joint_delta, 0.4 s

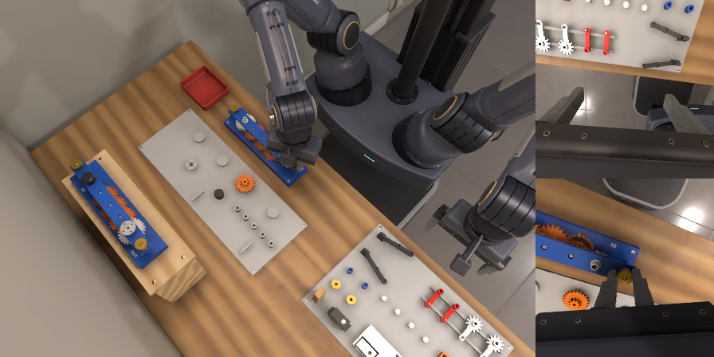R joints -5 33 40 100 -36 73 -143, 394 -22 69, 0 1 -100, -39 92 1, 20. L joints 11 -5 1 98 -20 83 -8, 342 355 169, 0 0 -100, 0 -100 0, 110. Torso joints 381. Base. Camera 723 279 990, -26 -32 -91, -71 70 -4

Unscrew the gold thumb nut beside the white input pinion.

R500500500500501501500510
